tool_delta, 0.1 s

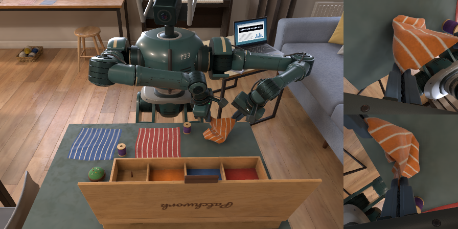R 144 636 783, 29 92 25, -29 33 -90, 2. L 248 647 793, -35 88 33, -77 -47 43, 2. Base. Camera 746, 0 62 79, 100 0 0

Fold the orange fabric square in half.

R505521510498501499498 L517486504502502501498 B500500500
